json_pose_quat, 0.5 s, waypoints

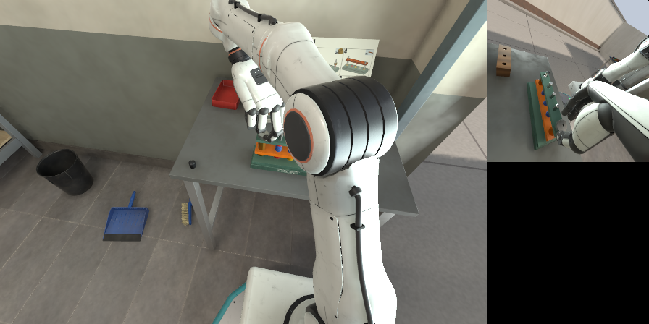R 512 207 145, 1 0 -100, -69 -72 -1, 37, tips 22 37 177, 33 95 178, 9 95 178, -14 58 92, -31 56 84. Base. Camera 16 172 597, 62 12 -78, 19 -98 0
{"arm": {"position": [0.512, 0.207, 0.145], "rotation": [0.002, -0.929, 0.371, -0.003], "gripper": 0.037, "thumb": [0.022, 0.037, 0.177], "index": [0.033, 0.095, 0.178], "middle": [0.009, 0.095, 0.178], "ring": [-0.014, 0.058, 0.092], "little": [-0.031, 0.056, 0.084]}, "base": [0.000, 0.000, 0.000]}

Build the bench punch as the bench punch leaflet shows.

{"arm": {"position": [0.512, 0.207, 0.160], "rotation": [-0.001, -0.989, 0.150, -0.001], "index": [0.034, 0.096, 0.178], "ring": [-0.014, 0.057, 0.094], "little": [-0.030, 0.056, 0.084]}, "base": [0.000, 0.000, 0.001]}
